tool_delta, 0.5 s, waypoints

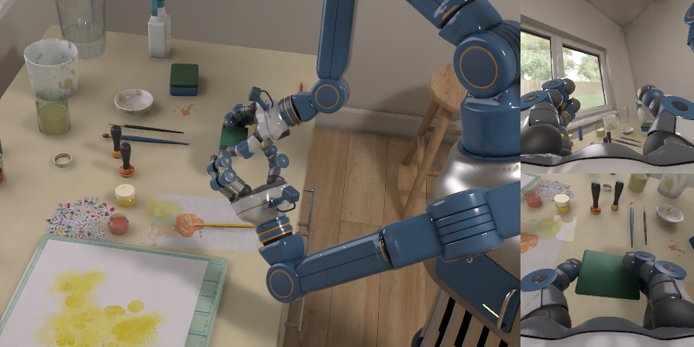R -2 1058 1434, -84 53 4, -1 -8 100, 57, tips 0 -42 115, 15 27 114, -14 48 117. L 17 900 1157, -40 -64 66, 80 12 59, 75, tips 0 50 116, 15 -48 117, -15 -48 117. Camera 1142, 3 63 78, 100 -5 0

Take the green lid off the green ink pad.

R567448464541504507485t500515497i500500500m503477496 L501500494498500519501t500500500i500500500m500500500
